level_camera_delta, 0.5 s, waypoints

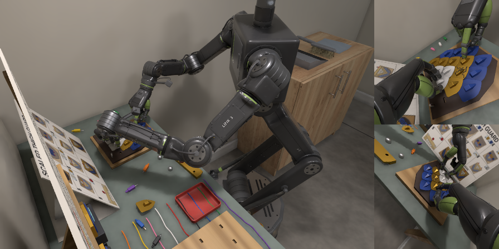R -205 717 932, -2 100 -3, -57 -4 -82, 0, tips 33 78 94, 29 110 121, 5 40 64, -10 37 59, -22 38 55. L -294 707 778, 7 99 11, 61 5 -79, 17, tips 15 -31 124, 24 -62 125, 7 -63 126, -10 -40 66, -21 -39 60. Base. Camera 753, -1 63 78, 100 2 0

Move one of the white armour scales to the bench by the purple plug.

R500508502504501498500t500500500i499494502m500500500r500500501l500499500 L500504502500500500483t500492500i500504500m500504500r500500500l500500500 B501500500
